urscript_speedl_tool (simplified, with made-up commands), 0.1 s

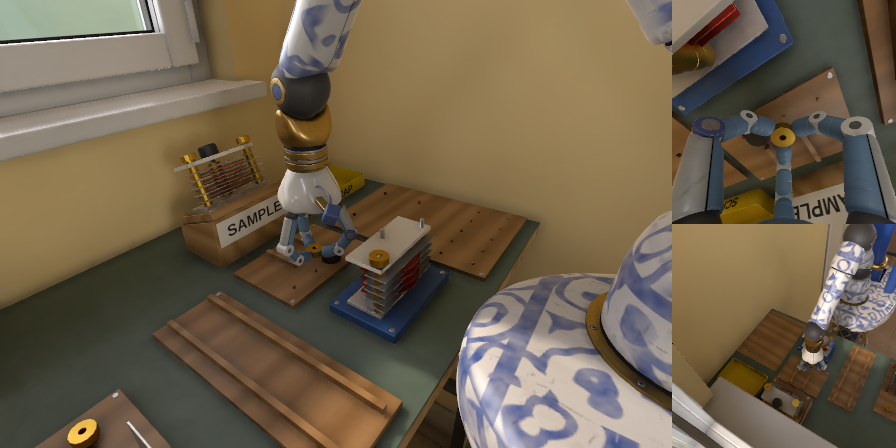R -49 333 494, -1 100 0, -99 -1 14, 21, tips 0 -20 132, 16 9 132, -16 9 132. Base. Camera 365, -2 49 87, 100 5 0

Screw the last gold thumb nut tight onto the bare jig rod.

speedl(in_tool([0.002, -0.063, -0.237, -0.01, 0.00, -0.67]), a=5)
rq_move(244)
set_thumb([0.000, 0.000, 0.000])
set_index([0.000, 0.000, 0.000])
set_middle([0.000, 0.000, 0.000])
set_base([0.000, 0.000, 0.00])
